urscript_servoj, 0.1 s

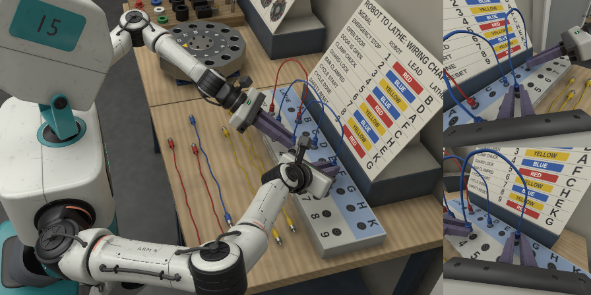R joints 110 37 -116 94 -124 25 58, 685 -84 83, 75 43 -50, 50 -87 0, 13. L joints 104 41 -107 106 -127 31 54, 622 43 82, 69 -53 -50, -61 -79 0, 13. Torso joints 221. Base. Camera 184 -823 973, 20 69 -69, 96 -28 0
servoj([1.9112, 0.6434, -2.0249, 1.6468, -2.1710, 0.4446, 1.0133]) # right
rq_move(228) # right
servoj([1.8150, 0.7217, -1.8588, 1.8453, -2.2121, 0.5355, 0.9397]) # left
rq_move(228) # left
set_torso([0.221])
set_base([0.000, 0.000, 0.0000])

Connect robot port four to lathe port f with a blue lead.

servoj([1.8836, 0.6453, -2.0106, 1.6478, -2.2105, 0.4490, 1.0333]) # right
rq_move(255) # right
servoj([1.7836, 0.7275, -1.8464, 1.8522, -2.2657, 0.5353, 0.9645]) # left
rq_move(254) # left
